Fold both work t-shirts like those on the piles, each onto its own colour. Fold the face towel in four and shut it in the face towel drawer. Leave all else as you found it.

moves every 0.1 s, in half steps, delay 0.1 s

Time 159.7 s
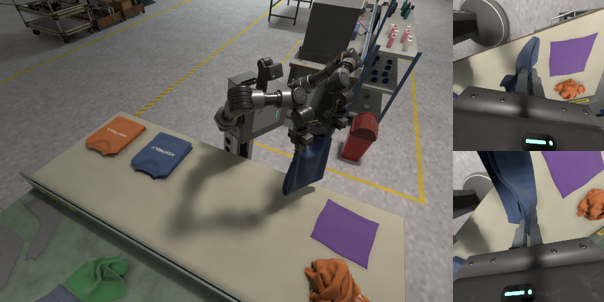C546 R597705453514599496558488420008e523634452 L639705485497599489559493419006e660635554

B466497578
B468498572
B469498569
B471498566
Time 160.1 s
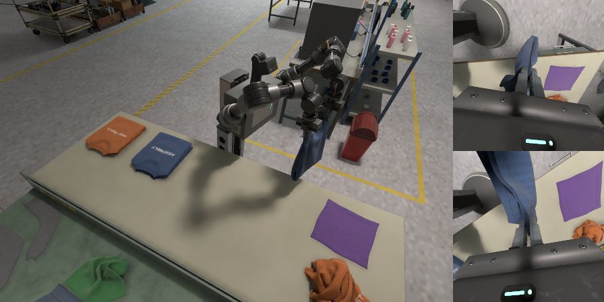C546 R612705481515599499576488437008e539634460 L645705522500599489577493437006e650635590

B475498559
B478498551
B481499544
L498500497 B484499535
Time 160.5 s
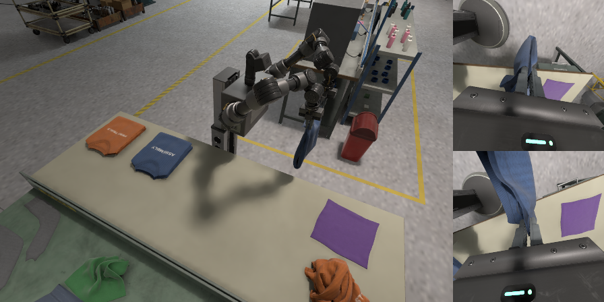C546 R617705497515599501584488448008e549634468 L644705542501599489585493448006e637635614

B488499528
R498500496 B492499520
L503500496 B496499511
R500500496 L503500496 B496499505
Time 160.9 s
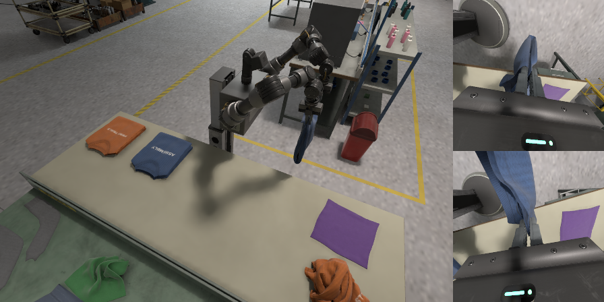C546 R618705504515599502587488453008e552634471 L642705551502599489588493453006e632635622

B489499502
B477499501
B465500497
B455500495
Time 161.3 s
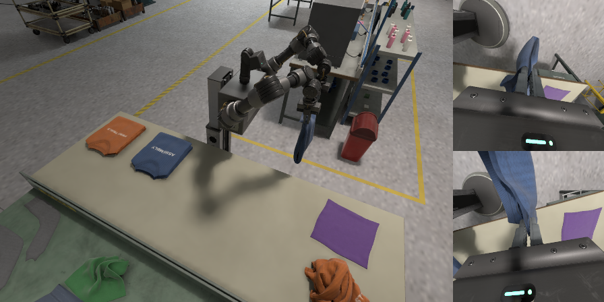C546 R612705508514599503588489454008e545634475 L636705555501599489588494454006e623635627

B447500496
B441500496
R500500500 B437500496
B433501496
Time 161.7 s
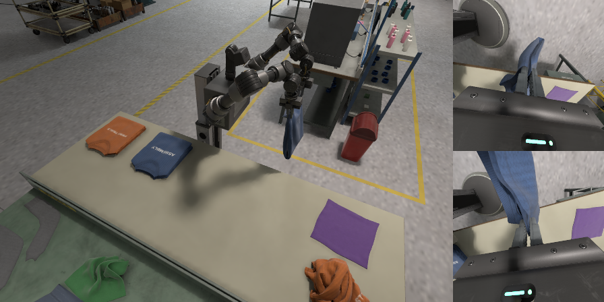C546 R589705519515599503588488454008e523634486 L613705566502599489588493454006e601635638

B433501496
B437501498
L497498499 B442501500
B448501500
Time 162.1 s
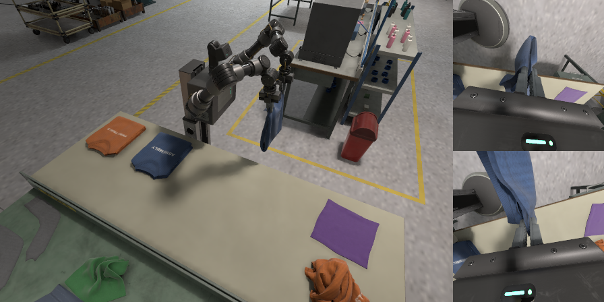C546 R561704533515599502587488453008e498634498 L585704580502599489588493453006e577635650

B456501500
B467501501
B478501501
B490501501
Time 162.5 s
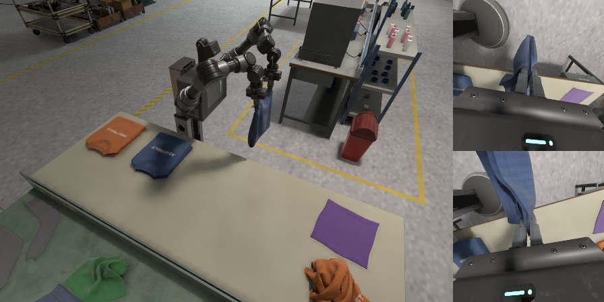C546 R549704539515599502587487453008e484634505 L573704585502599489588493453006e563635656

B497501499
B500501494
B500501486
B498501478
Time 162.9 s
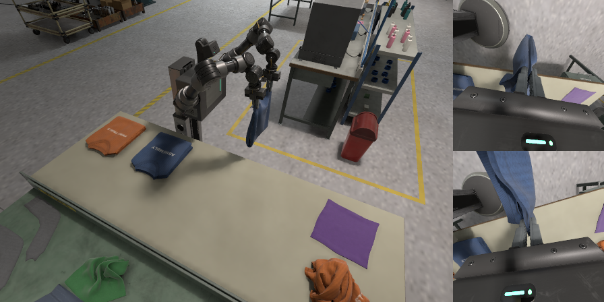C546 R548705536515599502586488450008e481634505 L573705582501599489587493450006e563635654

B497501471
R495498498 L495498498 B497501465
R499500498500502500500 B497501458
L502502496500502500500 B496501452
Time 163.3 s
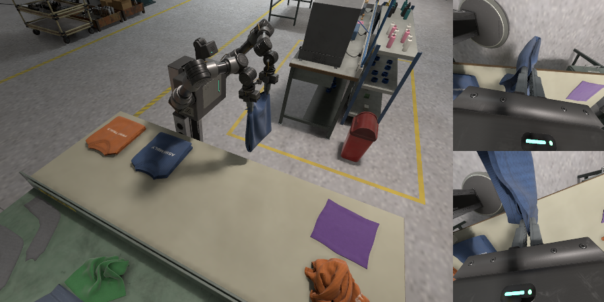C546 R538705528515599500581488442008e468634504 L568705572501599489581493442006e565635644

R499500498 B495501446
B495501441
B495501437
B494501433
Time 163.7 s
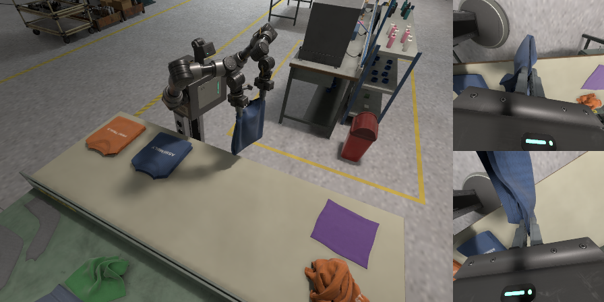C546 R519705516515599498569488429008e446634504 L556705554499599489570493429006e567635625

B493501428
B493501424
B494501422
R497498500 B493501420
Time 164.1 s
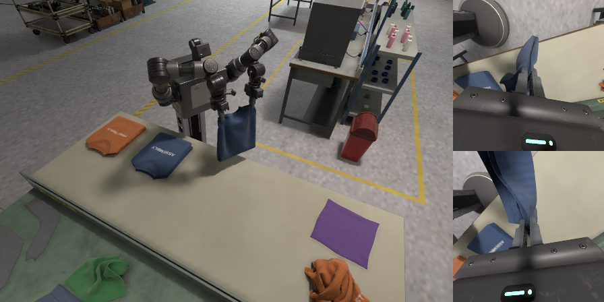C546 R489705505514599494549488413008e419634511 L534705532496599490549493413006e563635602

L497498501 B493501418
B493501416
B493501414
B493501415
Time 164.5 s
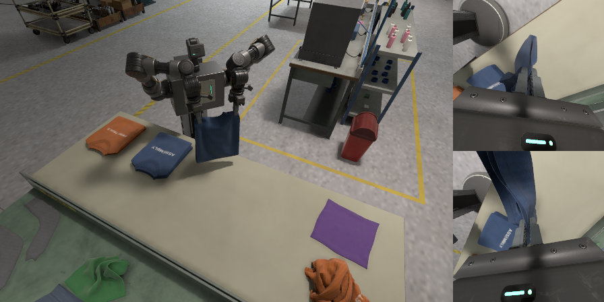C546 R461705502512599491528488405008e391634526 L511705518494599491528493404006e553635577

B493501417
B493501418
B493501418
B494501421
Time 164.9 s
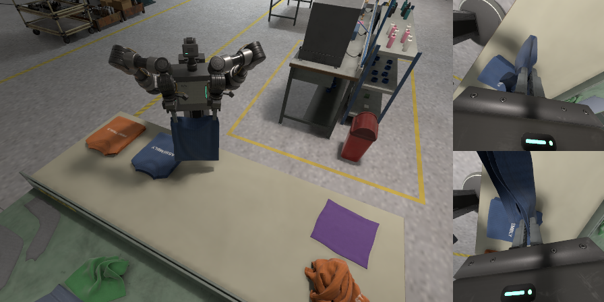C546 R429705507510599488504488401008e368634547 L482705510492599493504493400006e538635556

B494502424
B494502425
B494502432
B495502435
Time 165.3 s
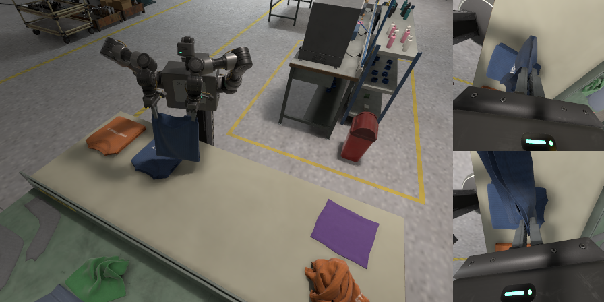C546 R403705517507599487481488402008e352634570 L455705508490599495482493402006e520635541

B495502439
B496502445
L502500500 B496501450
R502500499 B497501456
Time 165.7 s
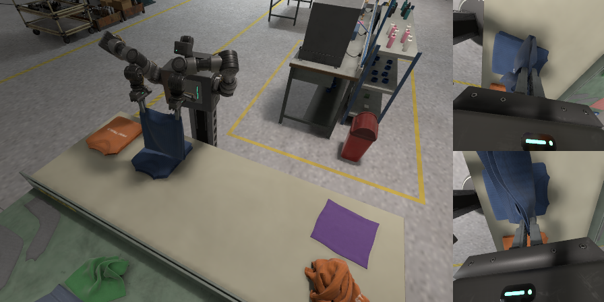C546 R385705528504599486465488407008e344634589 L435705511490599497465493406006e504635532

L504500499 B497501461
B498501467
B498501474
R502498499 B499501481
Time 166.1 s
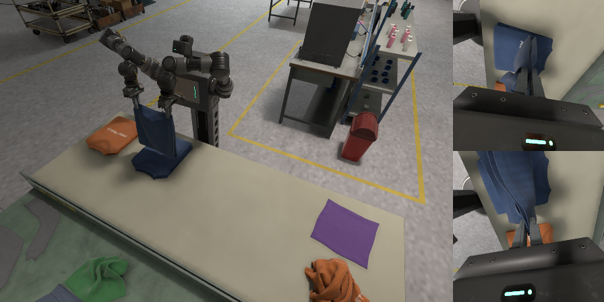C546 R376705537503599485456488411008e340634601 L424705514489599498456493410006e495635529

B500501488
R504498498 L504498500
L504500498
R502500499
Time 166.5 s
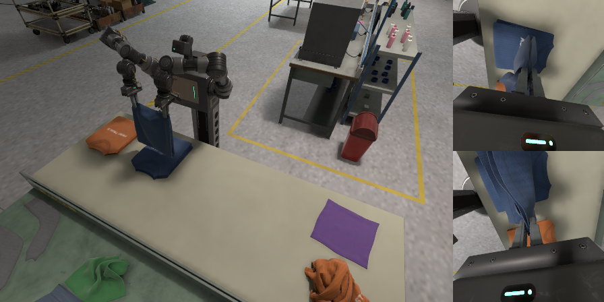C546 R374705538503599485454488412008e340634603 L422705515489599498454493411006e493635528

hold
hold
hold
hold
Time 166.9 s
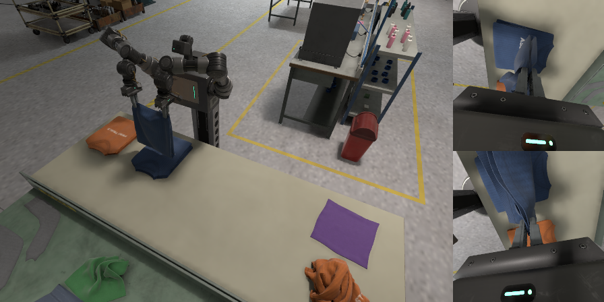C546 R374705538503599485454488412008e340634603 L421705515489599498454493411006e493635528

hold
B500500500
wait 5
R510498513 L510500513
R521498525502500499500 L524498526
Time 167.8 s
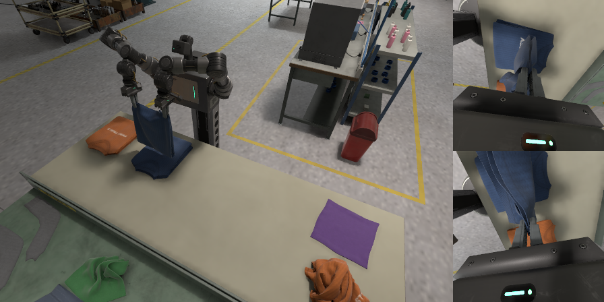C546 R374705538503599485454488412008e340634603 L421705515489599498454493411006e493635527

R535498545504500500500 L541498545501500497500
R546498560506500499500 L551498556
R550498567508500498500 L554500563503500496500
R547498571510500498500 L551500565505500496500e544494508
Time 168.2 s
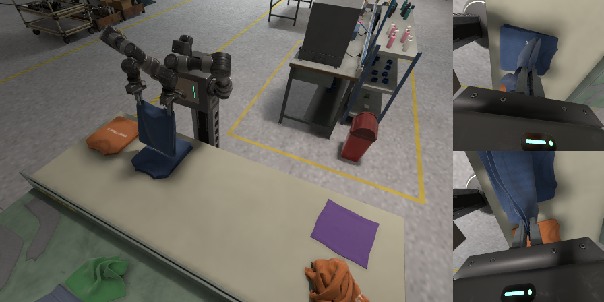C546 R383705549503599489454491411008e340632606 L431705525490600498454494411006e502634528

R543496572514500496500 L548500568508500494500e538494511
R540496574514500493500 L543500572508500494500
R540502576516500492500 L542504575512500492500
R540512576518500491500e483508506 L540510576516502492500
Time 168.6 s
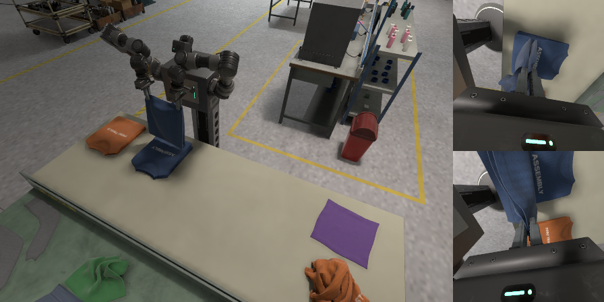C546 R390704562506600496454499411008e338632609 L439705538494600502454499411006e509634529

R536528567520500491500e479516492 L534524568520502491500
R531540556521498488500 L529538557522502490500
R518544533517498490500 L516544534518500491500
R506542513512500492500 L507542514513500494500
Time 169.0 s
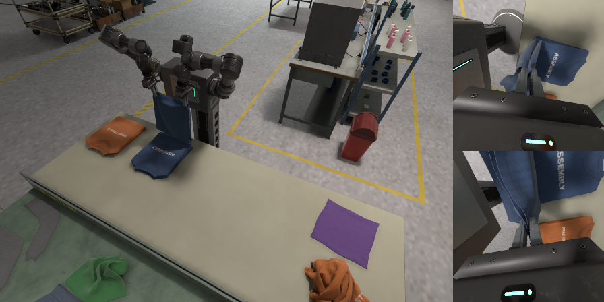C546 R398711575513599509456514411008e334636606 L446712551500599515454514412006e511638524

R500526500507500497500 L501526502507500497500
hold
hold
hold
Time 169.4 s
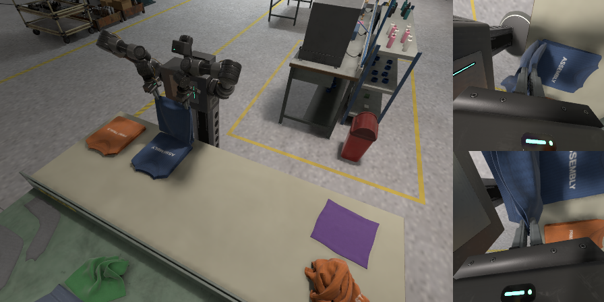C546 R398714575514598512456517412008e333638603 L446715551502598518454517413006e510640521

hold
hold
R500500500
hold
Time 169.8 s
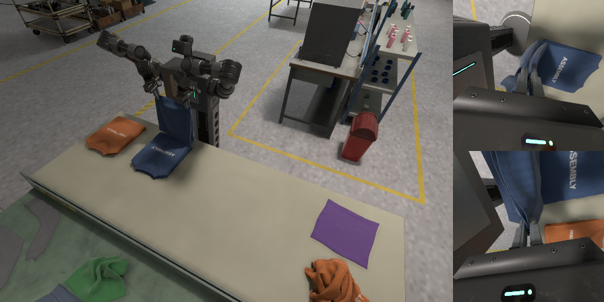C546 R398715575514598513456518412008e333638603 L446715551502598519454517413006e510640522

R498502496 L497502495
R491506486 L492504488
R485512474502500499500 L486512476502500499500
R480520467504500498500 L481520465503500496500e480508490
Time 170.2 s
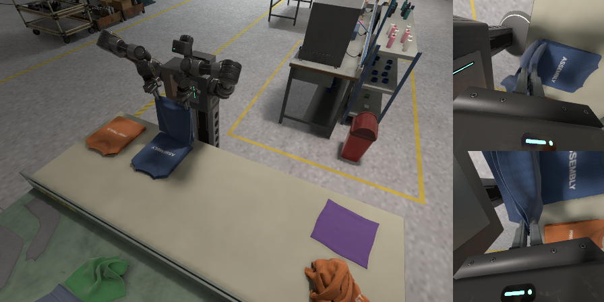C546 R397715573514598512456517412008e333639602 L445716550502598519454517413006e508641521

R480528463505500497500 L481528460505500496500e476512487
R480532463505500497500 L480530463505500497500e475516485
R484534466505500497500 L482532467505500497500
R485536469505500497500 L485534467505500497500
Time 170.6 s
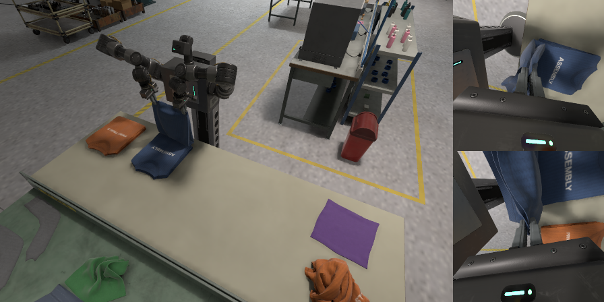C546 R393721566516597516456522413008e332644596 L441721542504597522455522414006e503644518

R486532476505500497500 L488532475505500497500
R488526484505500497500 L491526482504500498500
R494514492 L496514491502500499500
R499506498
